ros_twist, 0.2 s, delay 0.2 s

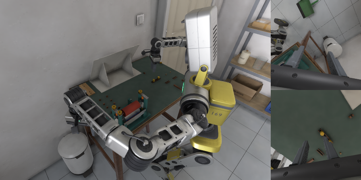R 341 -327 156, 1 1 -100, 52 -86 -1, 38. L 480 372 220, 1 0 -100, 98 20 1, 60. Base. Camera 158 684 805, 23 -72 -65, -95 -32 2

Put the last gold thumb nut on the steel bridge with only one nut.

right_twist: {linear: {x: -0.005, y: -0.249, z: -0.069}, angular: {x: 0.01, y: -0.01, z: 0.49}}
right_gripper: {position: 0.038}
left_twist: {linear: {x: 0.000, y: 0.000, z: 0.000}, angular: {x: 0.00, y: 0.00, z: 0.00}}
left_gripper: {position: 0.060}
cmd_vel: {linear: {x: 0.000, y: 0.000}, angular: {z: 0.00}}
